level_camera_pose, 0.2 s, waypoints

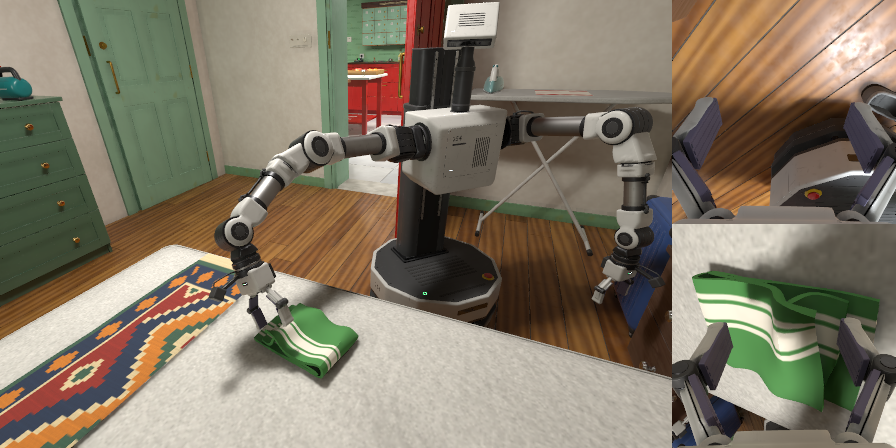R -152 539 589, 37 86 -35, -73 50 46, 84. L 836 715 865, 0 100 0, -94 0 -33, 96. Camera 1122, -1 45 89, 100 3 0
R462635397537586465427550546084 L709679466500600500406500467096

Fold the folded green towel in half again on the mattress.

R460635398537586465427550546084
